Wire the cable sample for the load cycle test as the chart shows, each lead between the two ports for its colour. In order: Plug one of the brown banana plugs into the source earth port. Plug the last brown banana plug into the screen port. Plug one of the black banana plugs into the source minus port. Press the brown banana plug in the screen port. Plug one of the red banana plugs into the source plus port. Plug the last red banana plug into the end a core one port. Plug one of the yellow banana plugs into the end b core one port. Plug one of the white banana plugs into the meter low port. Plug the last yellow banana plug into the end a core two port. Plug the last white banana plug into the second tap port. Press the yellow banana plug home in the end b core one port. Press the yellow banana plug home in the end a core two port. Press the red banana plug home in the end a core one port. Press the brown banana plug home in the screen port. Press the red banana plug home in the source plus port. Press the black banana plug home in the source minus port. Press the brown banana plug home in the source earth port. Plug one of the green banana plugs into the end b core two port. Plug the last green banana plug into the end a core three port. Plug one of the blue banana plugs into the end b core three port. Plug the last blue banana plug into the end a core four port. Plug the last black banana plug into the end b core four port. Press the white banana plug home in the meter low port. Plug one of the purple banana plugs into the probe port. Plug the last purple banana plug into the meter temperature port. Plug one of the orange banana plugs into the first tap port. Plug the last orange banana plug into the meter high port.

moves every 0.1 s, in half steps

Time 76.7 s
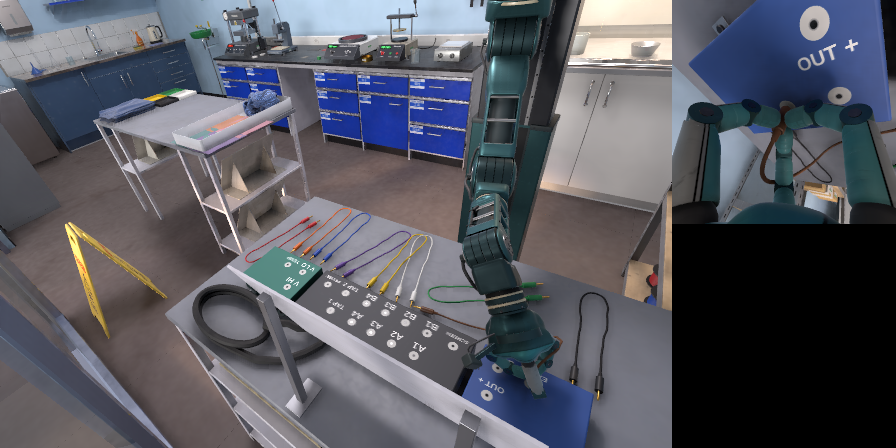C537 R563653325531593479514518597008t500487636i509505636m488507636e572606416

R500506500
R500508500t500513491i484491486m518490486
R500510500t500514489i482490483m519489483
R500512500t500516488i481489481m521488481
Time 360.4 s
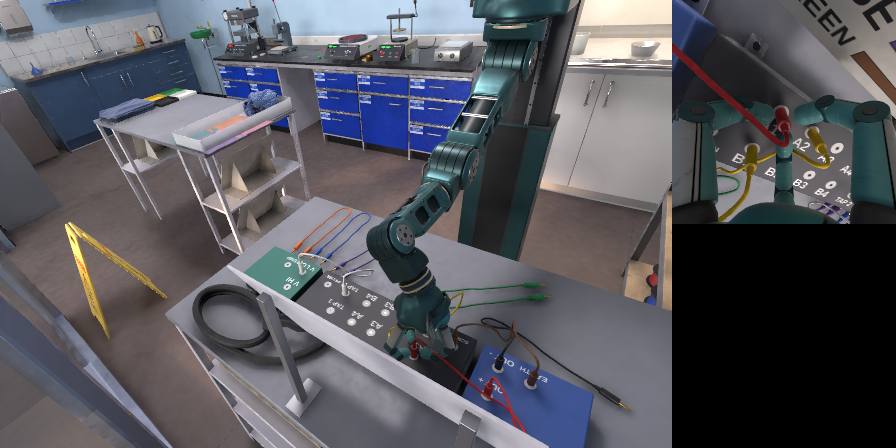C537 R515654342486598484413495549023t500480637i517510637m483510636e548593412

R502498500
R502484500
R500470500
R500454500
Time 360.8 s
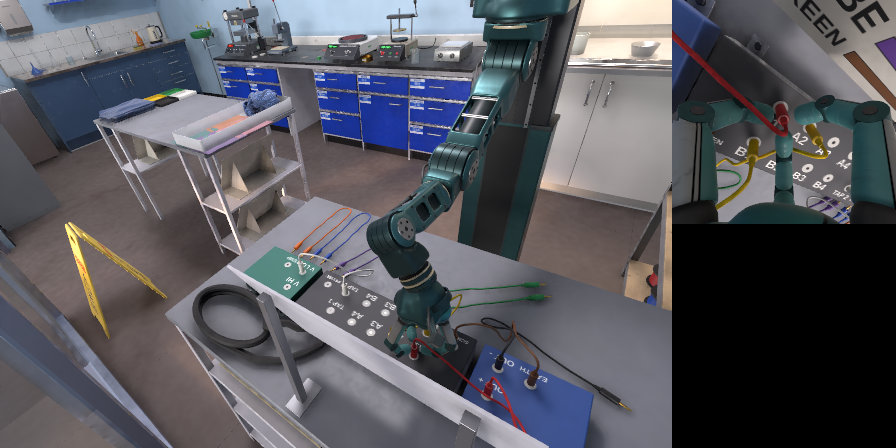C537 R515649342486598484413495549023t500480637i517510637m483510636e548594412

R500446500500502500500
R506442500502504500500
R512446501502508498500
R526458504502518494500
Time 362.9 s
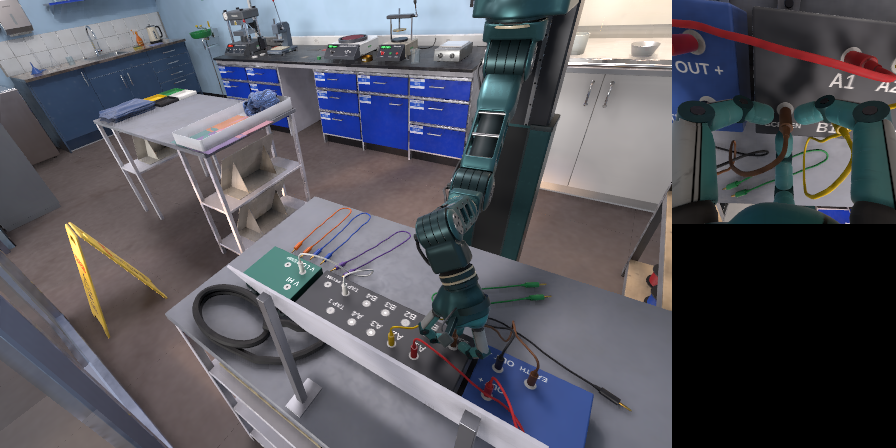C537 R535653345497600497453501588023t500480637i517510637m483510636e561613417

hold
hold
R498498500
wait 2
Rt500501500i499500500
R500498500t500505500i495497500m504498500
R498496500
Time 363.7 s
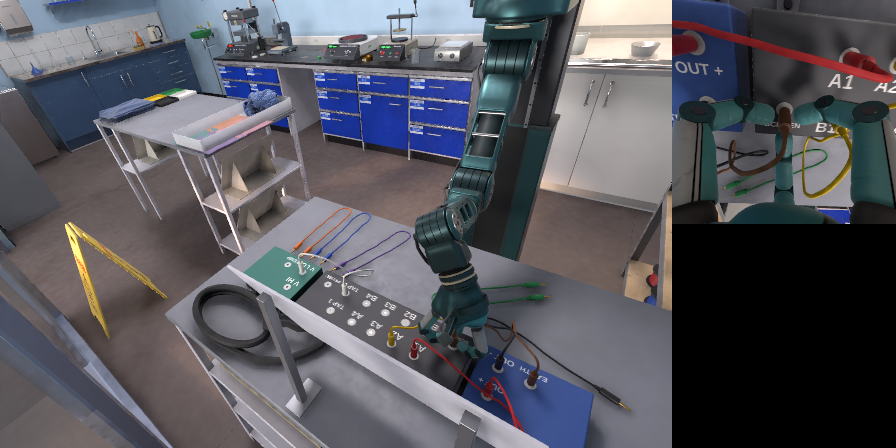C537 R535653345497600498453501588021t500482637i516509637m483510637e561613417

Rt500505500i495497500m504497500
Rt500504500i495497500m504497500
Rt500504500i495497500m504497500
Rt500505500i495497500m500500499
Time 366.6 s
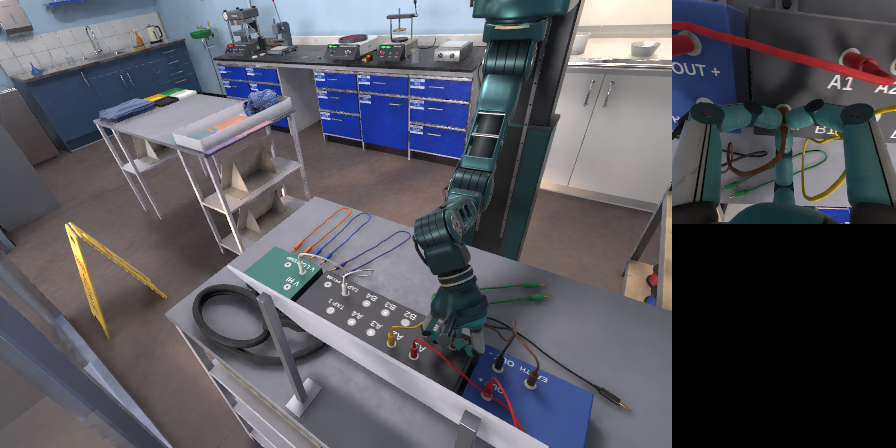C537 R535654346497600498453501588007t500489636i510506636m488507636e561613417

Rt500506496i489495492m511494492
R498496502t500502498i496498497m504498497
R500498502t500499500i501500500m499500500
R500500502t500499500i501501500
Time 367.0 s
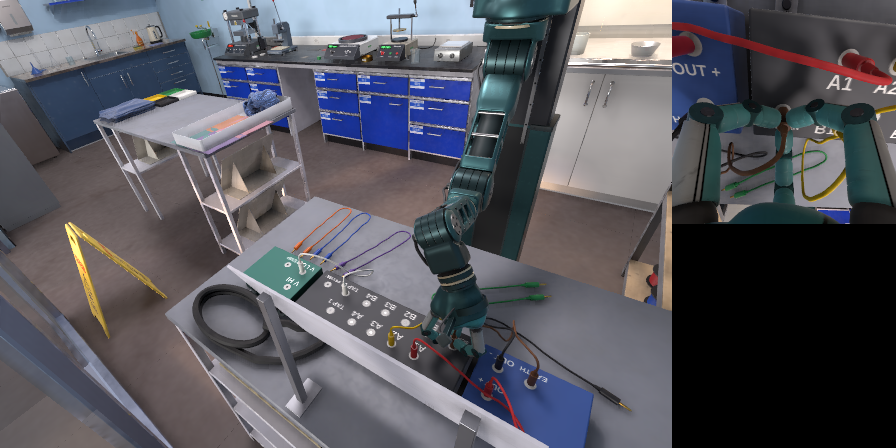C537 R535654346497600497453501588010t500487636i510506637m487507637e561613417

Rt500498500i502501500m498501500
Rt500498499i502501499
Rt500494499i506503499m495503499
Rt500494500i506503500
Rm497502500
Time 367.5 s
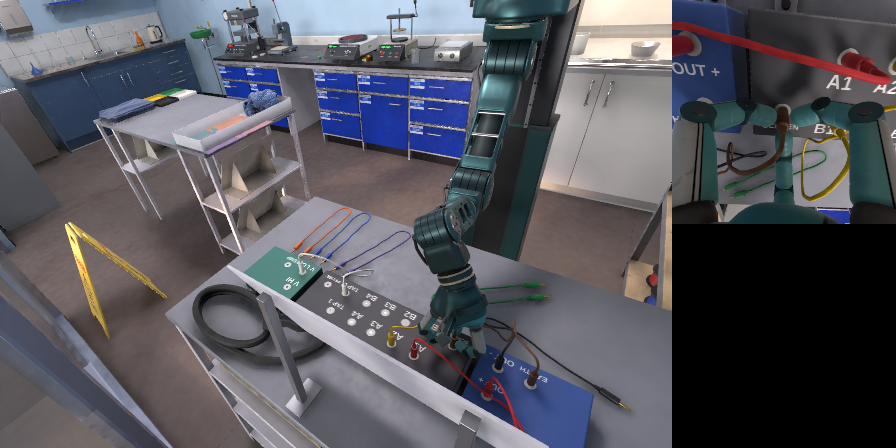C537 R535654346497600497453501588020t500481636i515509636m483510636e561613417

hold
hold
R500486500
R500472500
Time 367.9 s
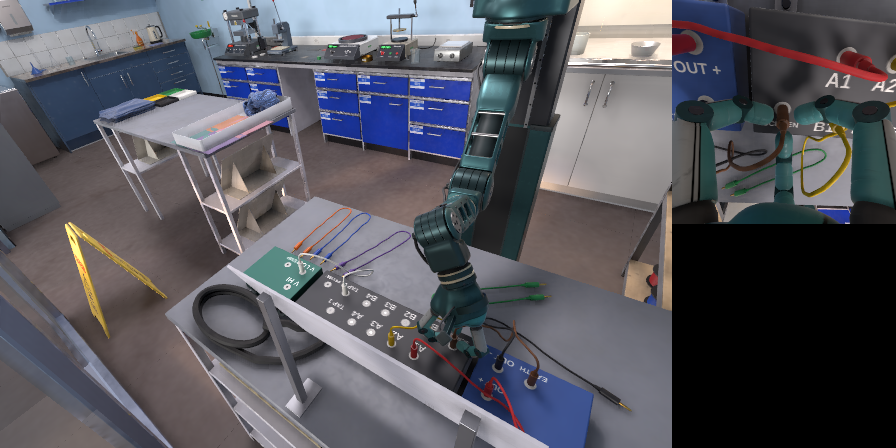C537 R535652346497600497453501588024t500480636i517510637m482510636e561613417

R500456500
R500446500
R500440498
R502442494500502498500
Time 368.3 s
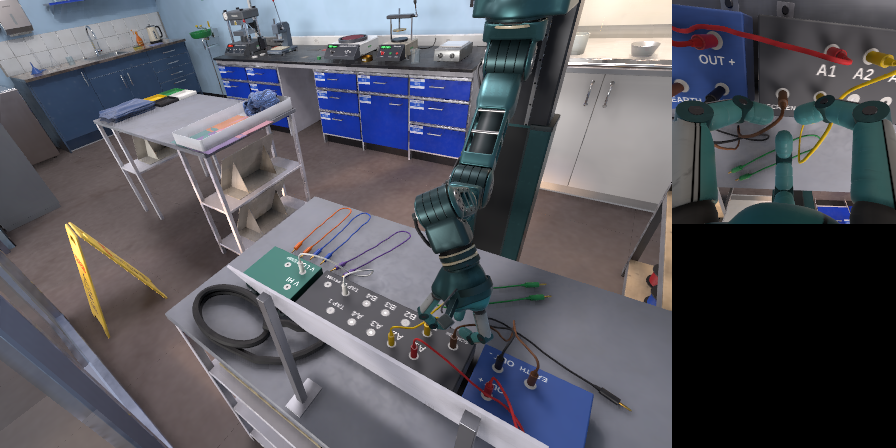C537 R535640345497600497453501588024t500480636i517510637m482510636e560610415

R508452481500512498500
R513464465498522498500
R515480457498528498500
R515494457496532500500
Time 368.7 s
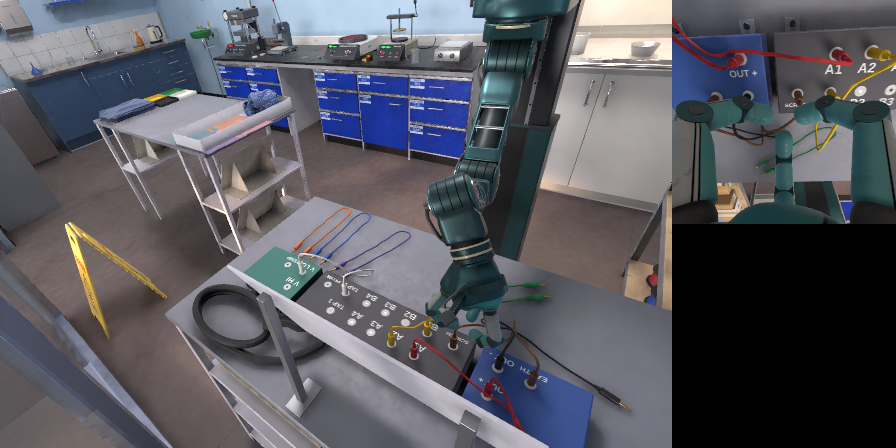C537 R537634338499600497469503595024t500480636i517510637m482510636e561604410

R513500459496534500500
R513500459496534498500
R513498459496534498500
R513502459496532500500
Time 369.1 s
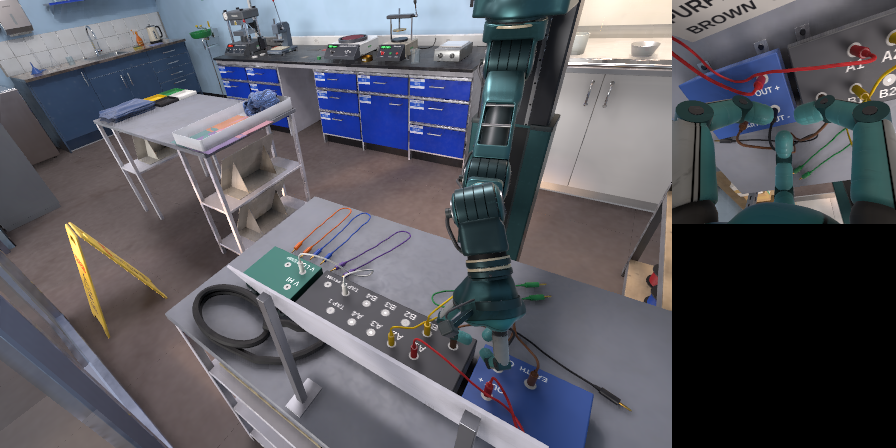C537 R540634329499600495494505600024t500480636i517510637m482510636e564601406

R513510457496532500500
R513524459498530500500
R510538473498520500500
R505550486
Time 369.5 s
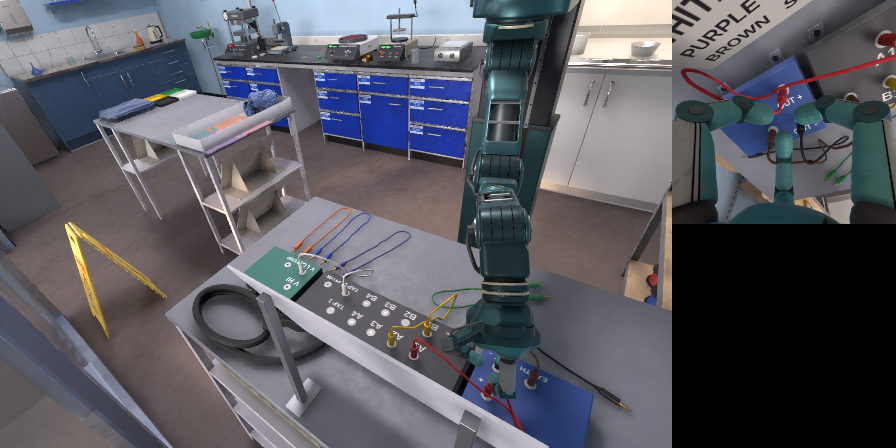C537 R542640322499600494512506599024t500480636i517510637m482510636e568598403

R502558494498502500500
R502558496
R502548496
R502534498
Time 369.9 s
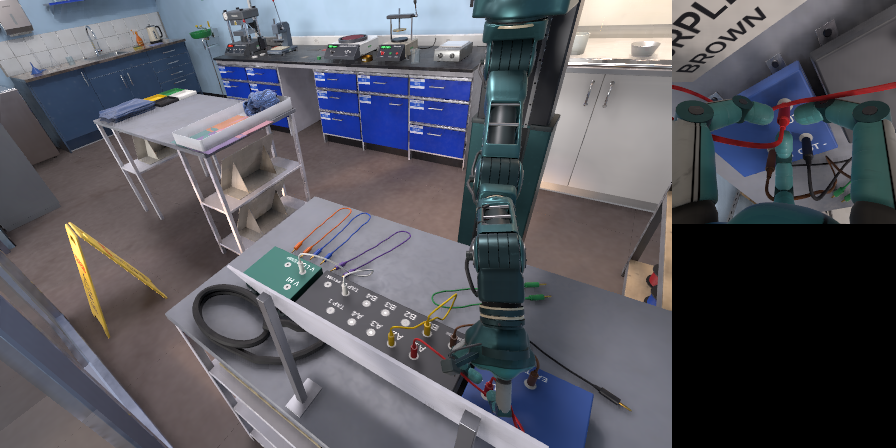C537 R543650321499600493512507599024t500480636i517510637m482510636e569600404

R500516500
R500506500
hold
hold
Rt500503500i497499500m502499500
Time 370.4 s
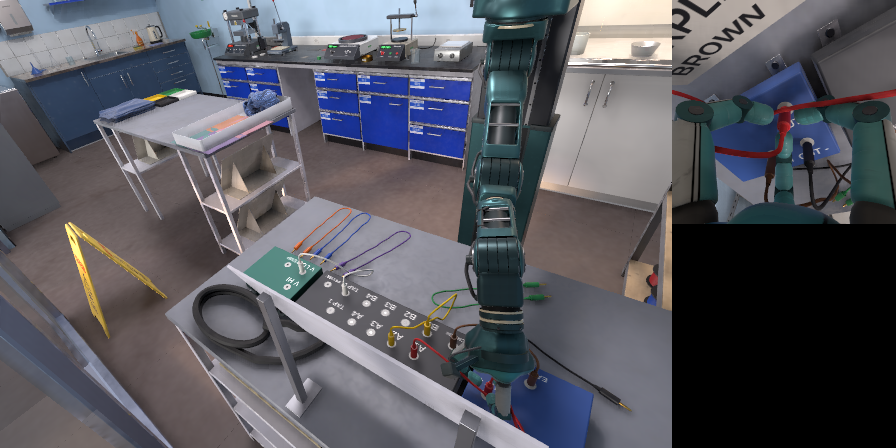C537 R543653321498600493512507599024t500480636i517510637m482510636e569601404

Rt500505500i496497500m504498500
Rt500505500m504498500
Rt500504500i495497500m504498500
Rt500504500i495497500m504498500
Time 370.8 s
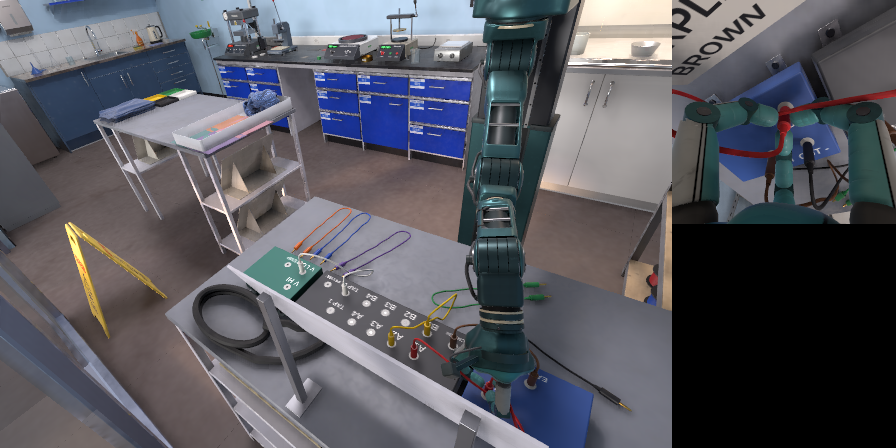C537 R543653321498600493512507599014t500485636i513507637m486508636e569601404

Rt500504500i495497500m504498500
Rt500504500i500500499m504497500
Rt500503498i495497496m504498497
R502502500t500508494i487493490m512493491
Rt500511491i483490487m515491487
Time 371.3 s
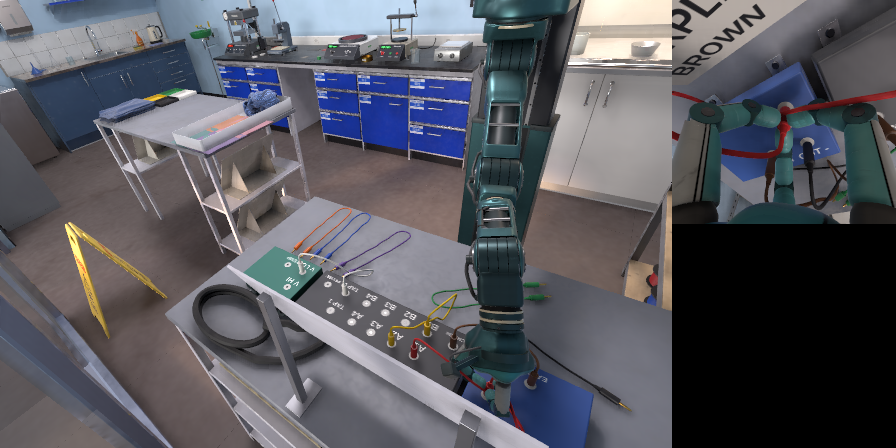C537 R543653321498600493512507599008t500487637i510506636m489506637e569601404

Ri484491488
hold
hold
R502504500
R502506500t500511492i484491487m516491487
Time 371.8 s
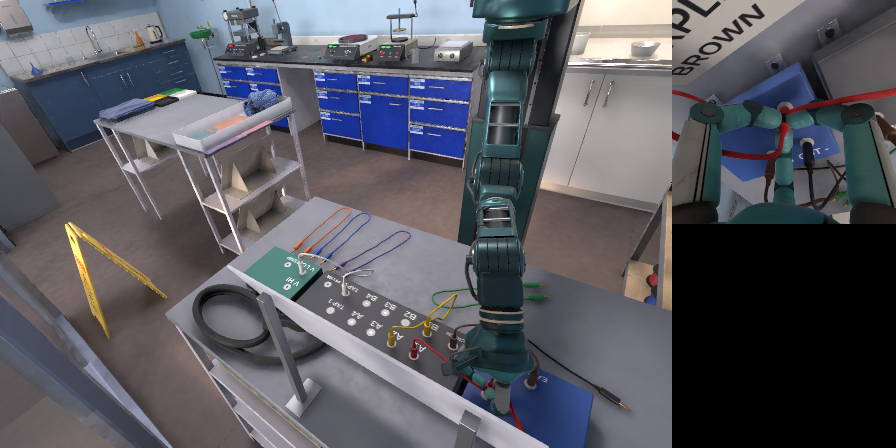C537 R543653321498600493512507599008t500488636i510506636m489507637e569601404

R502510500t500512491i482490485m518490485
R502514500t500514490i480489483m519489483
R502518502t500514489i480488482m520488482
R502520500
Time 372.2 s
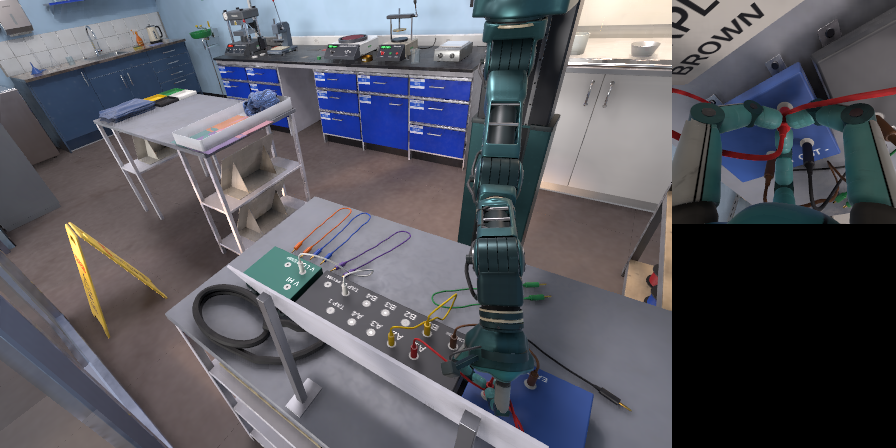C537 R543653321498600492512508599007t500489636i510506636m488507636e569601404

R502524500
R502526500
R502526500
R502524502
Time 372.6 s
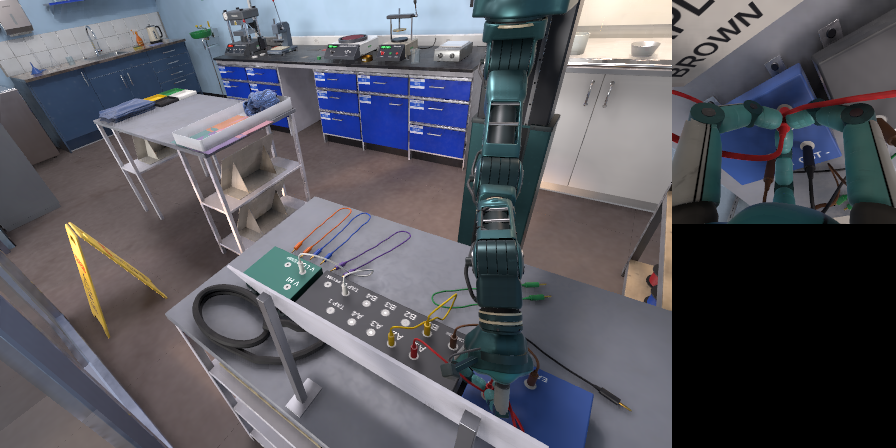C537 R543654321498600492512508599007t500489636i510506636m488507636e569601404

hold
hold
R502518500
R502512500
R502504500
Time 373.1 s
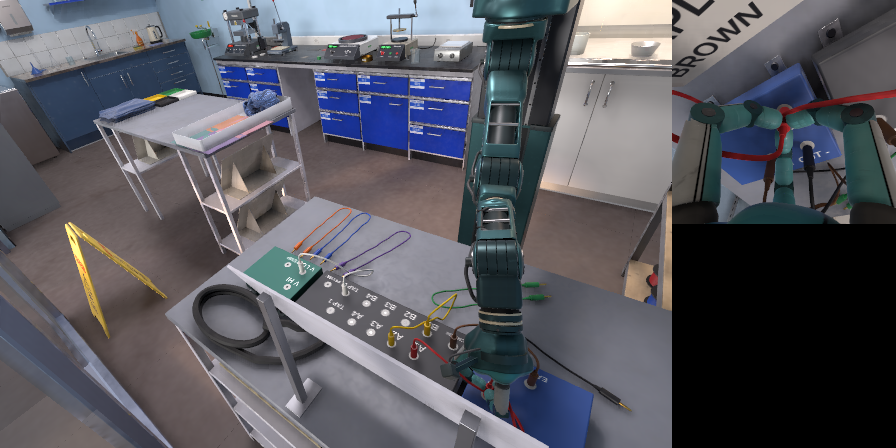C537 R543654321498600493512507599007t500489636i510506636m488507636e569601404

R502496500
R502494500
hold
hold
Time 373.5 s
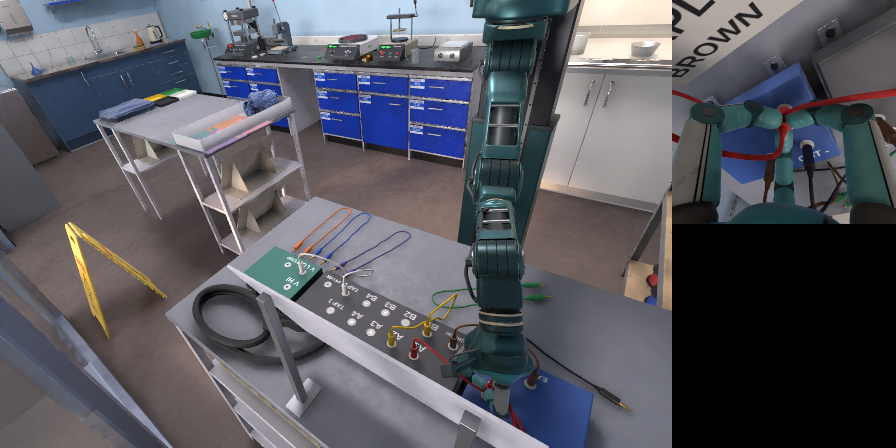C537 R543654321498600493512507599007t500489636i510506637m489507637e569601404

R500498498t500512491i482489484m518489484
R500500498t500504495i491495491m509495491
Rt500495500i503502498m498501498
Rt500491502i508504500m494503500
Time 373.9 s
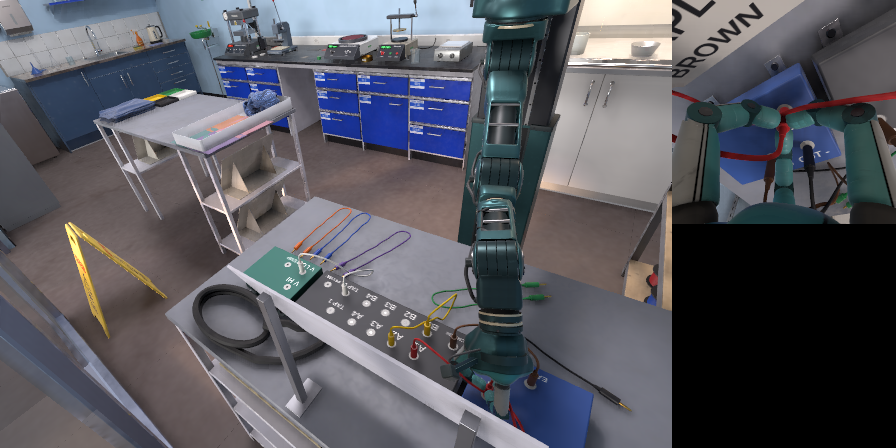C537 R543654321498600493512507599011t500486635i511506635m488507636e569601404

R502500500t500492502i509505501m493504501
Rt500495501m495503501
Rt500499499i502501500m498501500
R498500500
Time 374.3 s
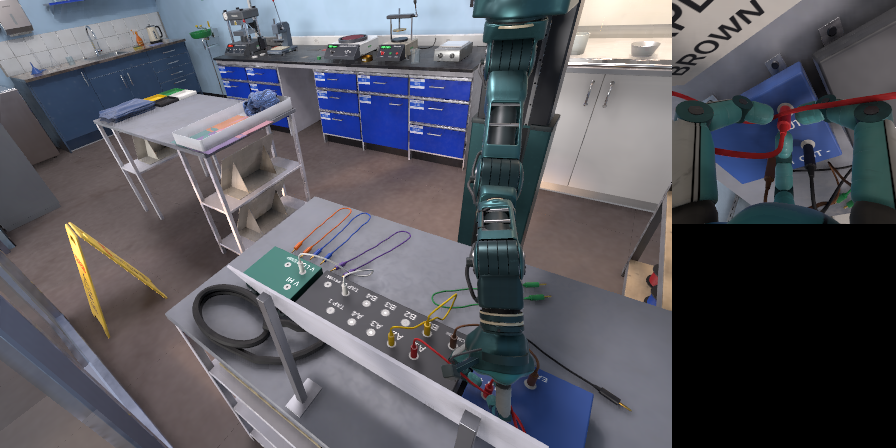C537 R543654321498600493512507599025t500480636i518510636m482510636e569601404

hold
R498498500
R500484500
R500468502
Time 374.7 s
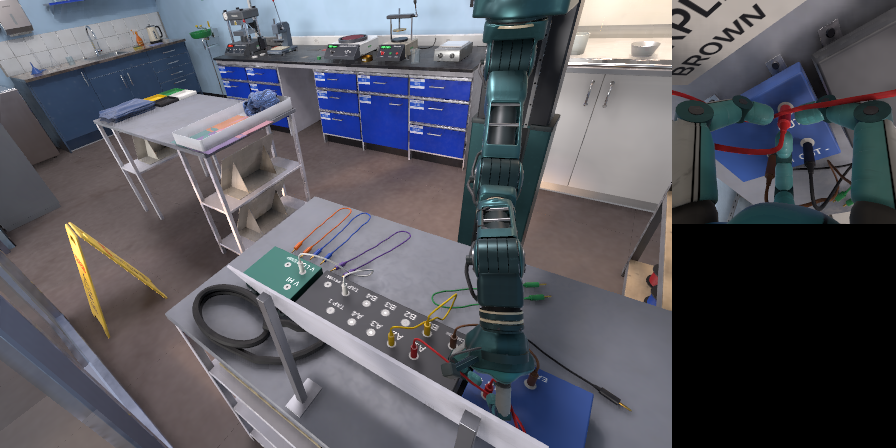C537 R543652321498600493512507599024t500480636i518510636m482510636e569601404

R500454502
R500444502
R502438502500498500500
R505444508502492500500
